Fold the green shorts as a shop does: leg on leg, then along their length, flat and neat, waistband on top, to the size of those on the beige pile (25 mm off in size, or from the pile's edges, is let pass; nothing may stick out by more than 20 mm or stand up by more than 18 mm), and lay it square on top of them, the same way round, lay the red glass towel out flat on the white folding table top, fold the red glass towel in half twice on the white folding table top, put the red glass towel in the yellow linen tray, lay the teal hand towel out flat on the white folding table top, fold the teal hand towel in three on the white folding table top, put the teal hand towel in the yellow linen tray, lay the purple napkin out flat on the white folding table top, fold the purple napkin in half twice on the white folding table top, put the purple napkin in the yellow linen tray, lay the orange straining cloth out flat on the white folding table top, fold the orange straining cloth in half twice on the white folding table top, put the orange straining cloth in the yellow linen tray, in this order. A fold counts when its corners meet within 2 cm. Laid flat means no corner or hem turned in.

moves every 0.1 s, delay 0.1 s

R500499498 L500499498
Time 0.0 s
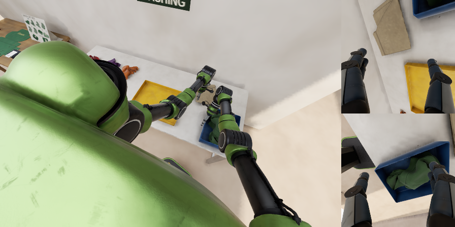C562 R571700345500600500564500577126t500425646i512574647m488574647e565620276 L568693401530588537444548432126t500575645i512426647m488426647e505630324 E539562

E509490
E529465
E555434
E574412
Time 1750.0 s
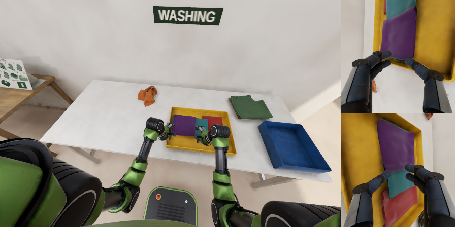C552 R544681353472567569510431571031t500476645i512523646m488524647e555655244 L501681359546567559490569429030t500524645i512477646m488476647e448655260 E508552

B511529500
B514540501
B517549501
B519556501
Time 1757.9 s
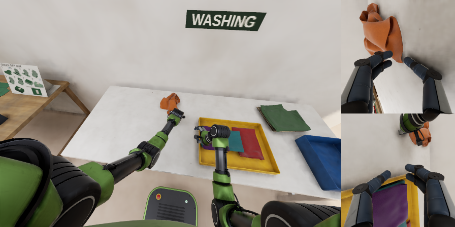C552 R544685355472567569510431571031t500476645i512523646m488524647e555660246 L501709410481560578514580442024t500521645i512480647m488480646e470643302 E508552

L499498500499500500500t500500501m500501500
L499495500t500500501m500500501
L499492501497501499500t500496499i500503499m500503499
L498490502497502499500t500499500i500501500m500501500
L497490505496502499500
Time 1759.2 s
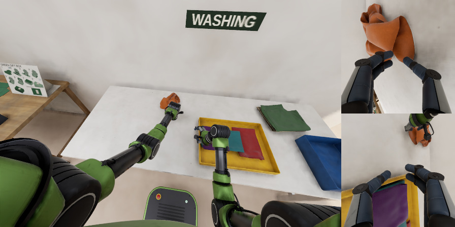C552 R544685354472567569510431571031t500476645i512523646m488524647e555660246 L499706417486567573512575434019t500518645i512482646m488482646e470638310 E508552

L497505508500503500500t500501501i500499501m500500501
L498506505500503500500
L498506503i500499500m500499500
L499503501
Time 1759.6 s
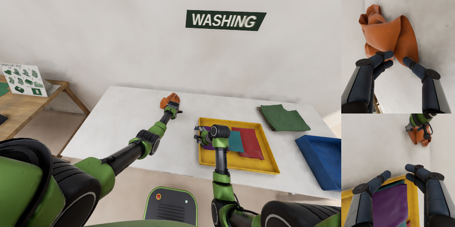C552 R544685354472567569510431571031t500476645i512523646m488524647e555660246 L498708420489567573509574434020t500519646i512482647m488482647e470635313 E508552

hold
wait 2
L500500499
hold
L500501499
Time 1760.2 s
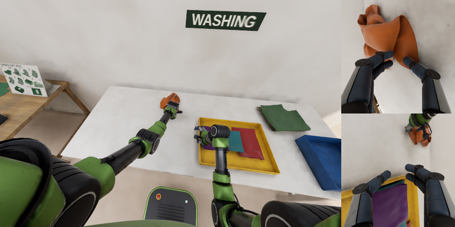C552 R544685354472567569510431571031t500476645i512523646m488524647e555660246 L498709421490567573509574434020t500519646i512482646m488482646e470634314 E508552

L499502499
L499502499
L499501499
Lt500501500
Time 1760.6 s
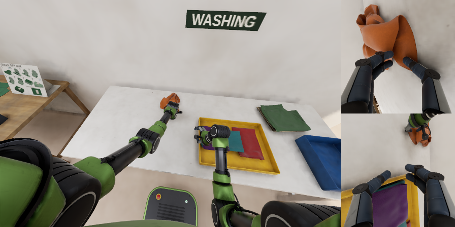C552 R544685354472567569510431571031t500476645i512523646m488524647e555660246 L498710421490567573509574434019t500518646i512482646m488482646e470633315 E508552

hold
Lt500502500
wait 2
L497500496500502500500t500503500
L495500492500504500500t500503501
L491500487499507500500
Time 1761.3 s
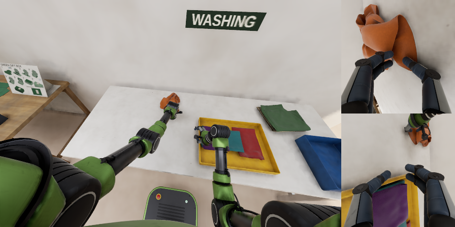C552 R544685355472567569510431571031t500476645i512523646m488524647e555660246 L498710421490567574509574434019t500518645i512482646m488482646e470634315 E508552

L488500483499508500500
L486500481499510500500t500503501
L486500481499510500500
L485500481499510500500t500504501
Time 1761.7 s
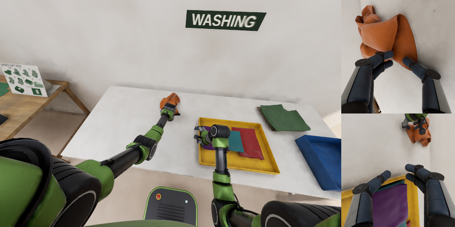C552 R544685354472567569510431571031t500476645i512523646m488524647e555660246 L495710416497568573503573432019t500518645i512482646m488482646e466641308 E508552

L485500481500510500500
L485500481500509500500
L485500481500507500500
L485500481499506500500
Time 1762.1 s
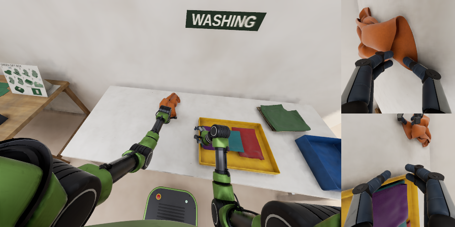C552 R544685355472567569510431571031t500476645i512523646m488524647e555660246 L490710410506568573495573432020t500519645i512482646m488482646e460647300 E508552

L486501481499506500500
L485501482500506500500t500503501
L485501482500506500500
L484500482500506501500
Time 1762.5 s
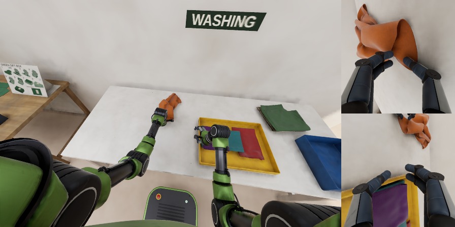C552 R544685355472567569510431571031t500476645i512523646m488524647e555660246 L485710404511569572490573432020t500519645i512482646m488482646e457651293 E508552

L484500482500506501500t500504502
L484500482500505500500
L485501482500505500500
L485501482499505500500
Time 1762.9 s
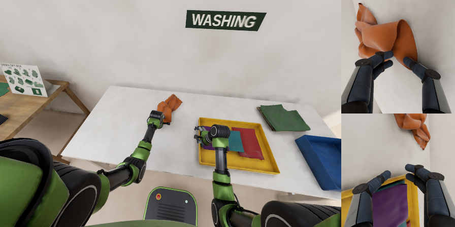C552 R544685355472567569510431571031t500476645i512523646m488524647e555660246 L480710398516569571485573433020t500519646i512482646m488482646e453654286 E508552

L485501482499506500500
L484501482499506500500
L484501483500506500500
L484501483500506500500
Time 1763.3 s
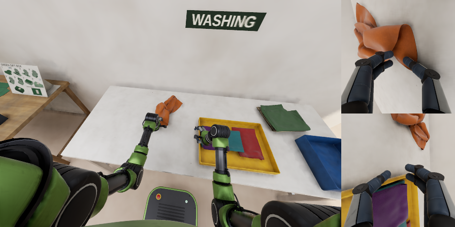C552 R544685355472567569510431571031t500476645i512523646m488524647e555660246 L475710392520569569480572433020t500519646i512482646m488482646e450656280 E508552

L484501483500506500500
L484500482500506500500t500504500
L484500482499505501500
L484500482500504501500t500505500
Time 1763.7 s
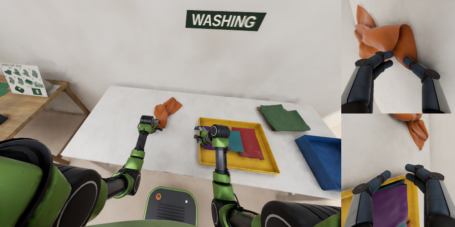C552 R544685355472567569510431571031t500476645i512523646m488524647e555660246 L470710387525569568476572435020t500519646i512482646m488482646e448658275 E508552

L485500483500504500500
L484501483500503500500
L485501482500503500500
L484501482t500503501
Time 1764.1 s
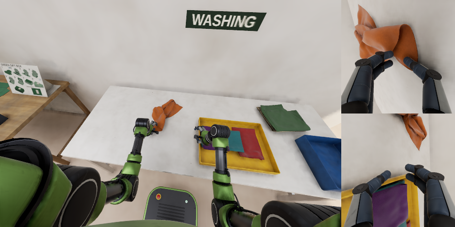C552 R544685355472567569510431571031t500476645i512523646m488524647e555660246 L465710381528569566472572436021t500520645i512482646m488482646e446659269 E508552

L485501482500503500500
L484501483
L485501483500503500500
L484500483
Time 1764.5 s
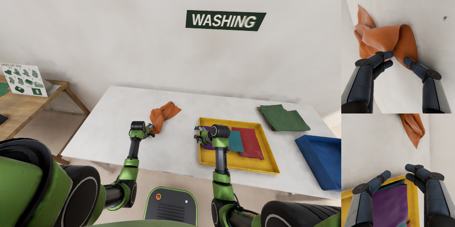C552 R544685355472567569510431571031t500476645i512523646m488524647e555660246 L459710375530569565470572437020t500519645i512482646m488482646e445659263 E508552

L484500482500503500500
L484500482t500503502
L485501482500502500500
L485501483500502500500
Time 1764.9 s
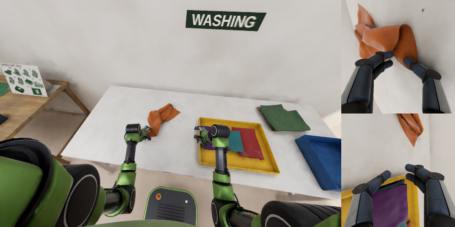C552 R544685355472567569510431571031t500476645i512523646m488524647e555660246 L454710370532569564469572438020t500520645i512482646m488482646e445660258 E508552

L485501483500503500500
L484501483t500504501
L484501483500502500500
L484501483500502500500
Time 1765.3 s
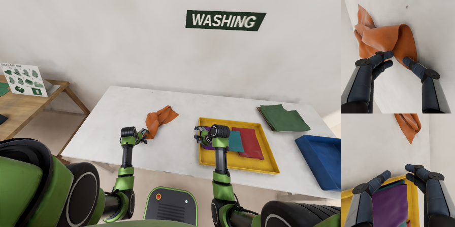C552 R544685355472567569510431571031t500476645i512523646m488524647e555660246 L449710364534569563467572439019t500518646i512482646m488482646e446660253 E508552

L485501484500503500500t500505501
L487501486
L490501489
L494501492499501501500
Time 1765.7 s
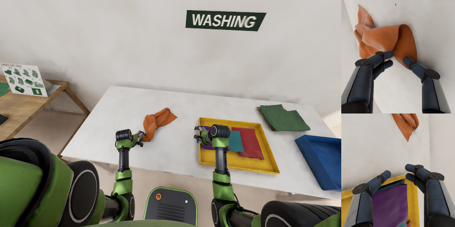C552 R544685355472567569510431571031t500476645i512523646m488524647e555660246 L443710359536569563465572440019t500518646i512482646m488482646e446660250 E508552

hold
hold
L499501499500500500500t500506500
hold
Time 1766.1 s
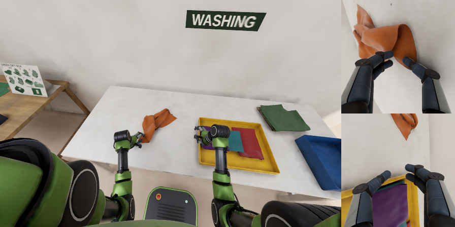C552 R544685355472567569510431571031t500476645i512523646m488524647e555660246 L442710357536570562464572440019t500518646i512482646m488482646e447660249 E508552

Lt500506501
L500500499 B499505500
Lt500506502 B497514500
B495524500
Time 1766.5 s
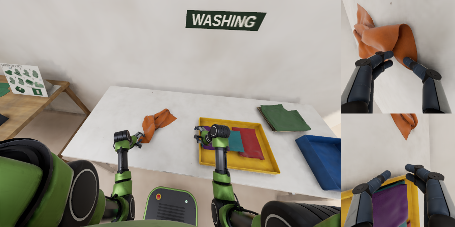C552 R543685355471567569511431571031t500476645i512523646m488524647e554660246 L441710357536570562464572440021t500520645i512482646m488482646e446660249 E508552

B493533500
B491542501
B489550501
B488556500
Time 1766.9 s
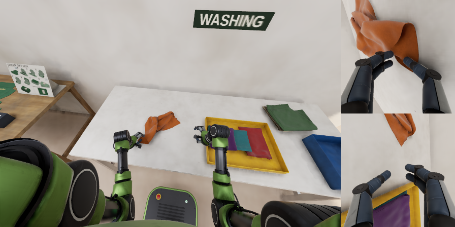C553 R538688344472567569511431571031t500476645i512523646m488524647e551662235 L435712347536570562464572440021t500520645i512482646m488482646e442662238 E508552

B487560500
Lt500504502 B486564500
B486566501
B486567501
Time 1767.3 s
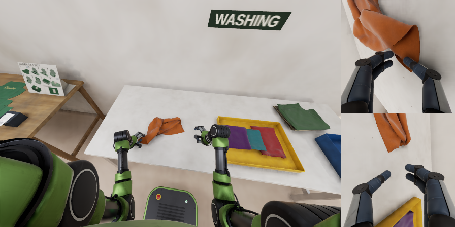C553 R544686349472567569511431571031t500476645i512523646m488524647e558660240 L442710352537570562464572440021t500520646i512482646m488482646e450660244 E508552

B486566501
B486564500
B487560500
B489554500
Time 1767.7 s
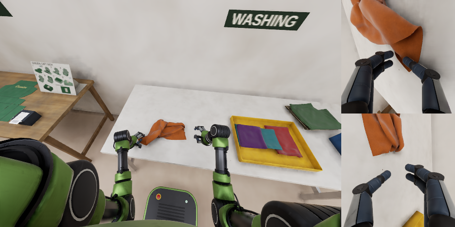C552 R540684352473567569511431571031t500476645i512523646m488524647e553658243 L438709355537570561464572440020t500519646i512482646m488482646e445658247 E508552

B490547500
B492540500
Lt500506501 B493532501
B495522501
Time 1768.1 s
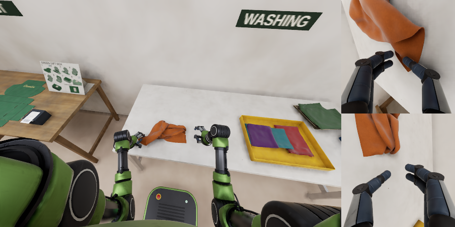C552 R541684352472567569511431571031t500476645i512523646m488524647e553658244 L438709355537570562464572440019t500518646i512482646m488482646e445658247 E508552

B497512500
hold
Lt500506501
Lt500506501
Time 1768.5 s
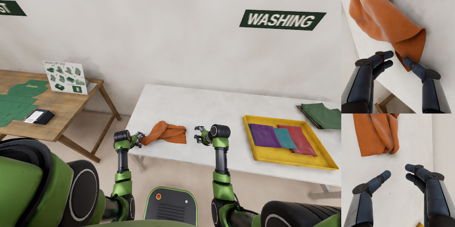C552 R545682354471567569510431571031t500476645i512523646m488524647e556657245 L442707356536570562465572440020t500519645i512482646m488482646e448657247 E508552

hold
hold
L498499497500498500500
L499499495500496500500
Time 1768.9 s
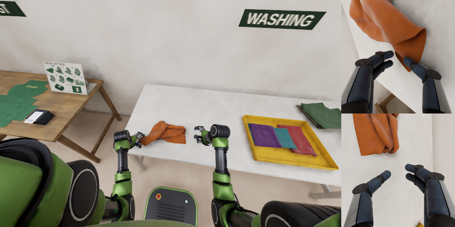C552 R545683350472567569510431571031t500476645i512523646m488524647e556658242 L442708353536570562465572440021t500520645i512482646m488482646e447658244 E508552

L500499491500493500500
L500500489500491500500
L500500487500490500500t500503501
L500501487501489500500
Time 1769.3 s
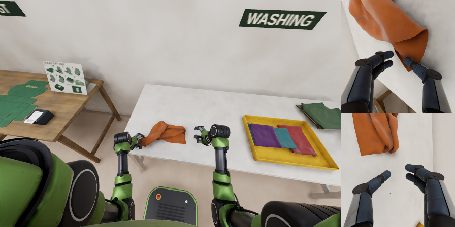C552 R545683350472567569510431571031t500476645i512523646m488524647e556658242 L442707350531570565470571437022t500521645i512482646m488482646e448657241 E508552

L500501487501489499500t500502501
L500501487500489499500
L500501487500489500500
L499500486500489500500t500502501
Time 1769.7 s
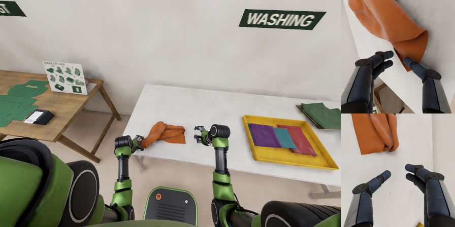C552 R545683351472567569510431571031t500476645i512523646m488524647e556658242 L442707346522569568479572434021t500520646i512482646m488482646e449656235 E508552

L499500485500489500500
L499500485500489500500
L500500485500489500500t500502501
L500500486500489500500
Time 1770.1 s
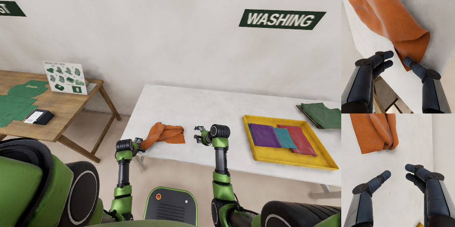C552 R545683351472567569510431571031t500476645i512523646m488524647e556658242 L441707341513570571487572432021t500520646i512482646m488482646e450655229 E508552

L501500486500489500500
L501501486500489500500
L501501485500489500500
L501500485501490500500
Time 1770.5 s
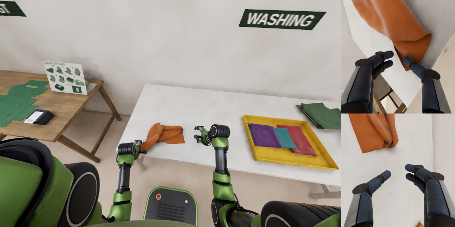C552 R545683351472567569510431571031t500476645i512523646m488524647e556658242 L441708337503570572497572430020t500519646i512482646m488482646e449654224 E508552

L501500487501492500500
L501500490500494500500
Lt500502500
hold
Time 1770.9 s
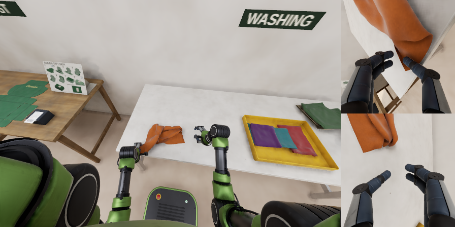C552 R545685351472567569510431571031t500476645i512523646m488524647e556660243 L441710334496569572503572431020t500519646i512482646m488482646e448654220 E508552

hold
Lt500503500
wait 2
L500497499
L499494499501502499500
L499490498501503499500t500502501
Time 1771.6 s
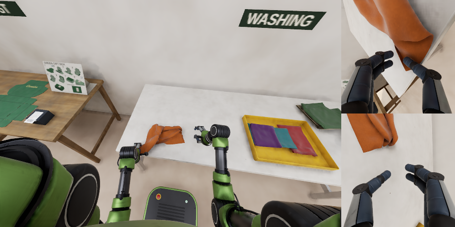C552 R545685351472567569510431571031t500476645i512523646m488524647e556660243 L441709333496570572503572430021t500520645i512482646m488482646e448654219 E508552

L499487497500504500500t500499500
L499487497500504500500t500498500
L499489498500504500500
hold
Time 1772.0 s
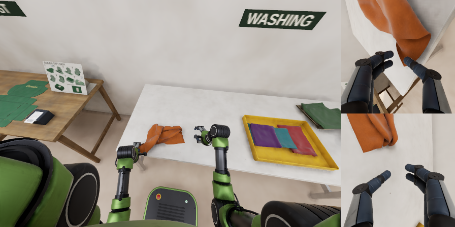C552 R545685351472567569510431571031t500476645i512523646m488524647e556660243 L441705333500570572501572430021t500520646i512482646m488482646e449654219 E508552

L500497499
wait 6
L501500499
L502499499 B500501500
L504499498 B500503500
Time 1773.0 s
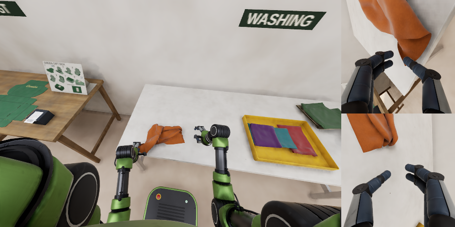C552 R545683351472567569510431571031t500476645i512523646m488524647e556658242 L441702332501569572500572431021t500520646i512482646m488482646e450652218 E508552

L505499498 B500505500
L506500498 B500506500
L507500498 B500507500
L509500498 B500508499
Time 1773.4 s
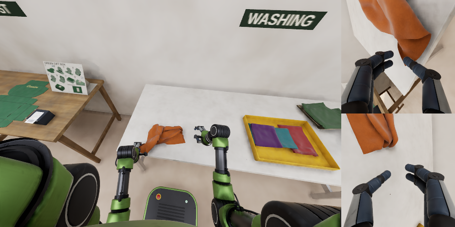C552 R545683352472567569510431571031t500476645i512523646m488524647e556657244 L443702333501569572500572431021t500520646i512482646m488482646e448651219 E508552

L511500498 B500510499
L512500498 B499511500
L513500497 B499512500
L514499496 B500513499
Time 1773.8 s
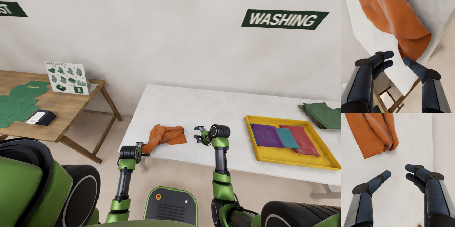C552 R543687355471567569510431571031t500476645i512523646m488524647e554661246 L445706335500570572500572430021t500520646i512482646m488482646e445655220 E508552

L516499496 B500514499
L517499498 B500515500
L518500498 B500515500
L519500497 B500516499
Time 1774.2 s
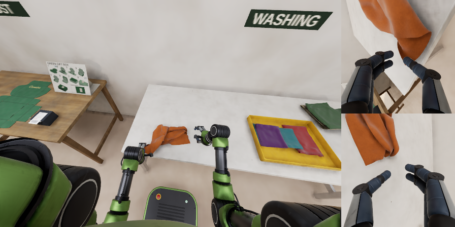C552 R543685350472567569511431571031t500476645i512523646m488524647e554659242 L450704330501569572499572431021t500520646i512482646m488482646e440653216 E508552

L519500496500500500500 B499516499
L519499496 B499517499
L519499496 B500517499
L520499497 B500517499
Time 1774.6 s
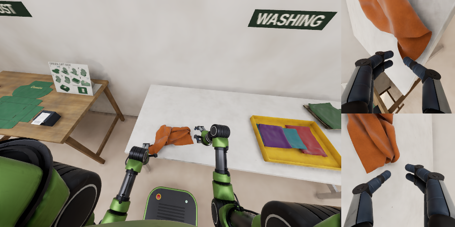C552 R546684349471567569510431571031t500476645i512523646m488524647e557658241 L459703327500569572500572431021t500520646i512482646m488482646e439652215 E508552

L520500497 B500516500
L520500497 B500516500
L519500496 B500516499
L518499497 B499516499
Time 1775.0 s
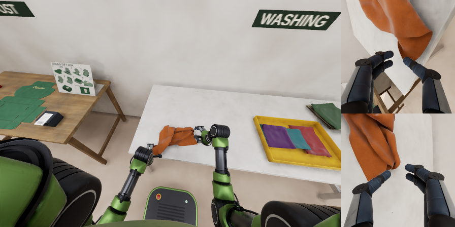C552 R547683353472567569510431571031t500476645i512523646m488524647e558657244 L468702331500570572500572431021t500520646i512482646m488482646e436652222 E508552

L517499497 B499515499
L516499497 B500514500
L516499497 B500513500
L515500498500499500500 B500512499
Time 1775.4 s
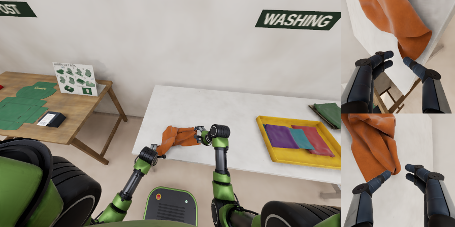C552 R547685350472567569511431571031t500476645i512523646m488524647e558660242 L473704328500569572500572431021t500520646i512482646m488482646e433655223 E508552

L514500497 B500511499
L512499497 B500509500
L511499497 B499508500
L509499498 B499507500
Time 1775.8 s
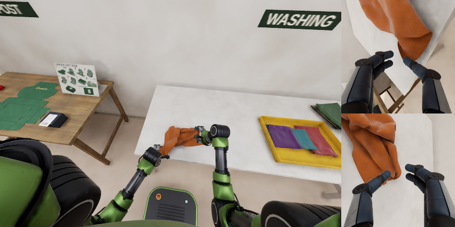C552 R544682352471567568509431572031t500476645i512523646m488524647e557656243 L476701327498569572501572431021t500520646i512482646m488482646e431652226 E508552

L508500498 B500506500
L505500498 B500505500
L504500499
L502499499
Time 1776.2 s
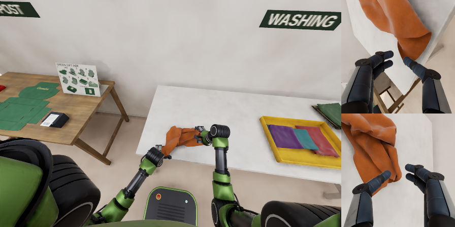C552 R547682353472567569510431571031t500476645i512523646m488524647e558657245 L482702329500569572500572431021t500520646i512482646m488482646e432653230 E508552

hold
hold
hold
hold
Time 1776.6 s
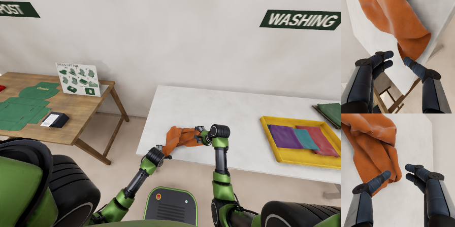C552 R548682353472567569511431571031t500476645i512523646m488524647e558657244 L482701329500569572500572431021t500520646i512482646m488482646e432653230 E508552

L499498496501501500500t500501500i500499500m500499500
L498496492502503500500t500504500i500496500m500496500
L496495487504505500500
L495494483505507500500t500504500i500496500m500496500
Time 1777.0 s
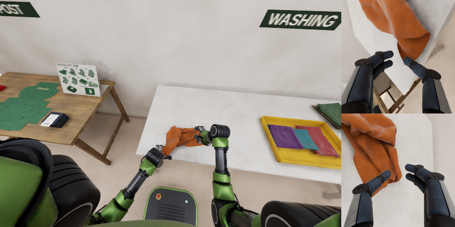C552 R548683353472567569510431571031t500476645i512523646m488524647e558657244 L482701328501569573499573431022t500521646i512481646m488481646e431652229 E508552

L494495481507509499500t500505500i500495500m500495500
L494497480507510499500
L494500480507511499500t500508500i500492500m500492500
L495504481508512499500t500503500i500496500m500496500
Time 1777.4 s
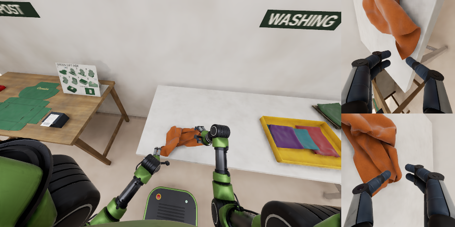C552 R548682353472567569510431571031t500476645i512523646m488524647e558657244 L480699322508564577493577437033t500526646i512476646m488476646e424648222 E508552

L495508482508512499500t500510500i500490500m500490500
L495511484508512498500t500503500i500496500m500496500
L496514489506511498500t500510500i500489500m500489500
L496517493505510499500t500503500i500496500m500497500
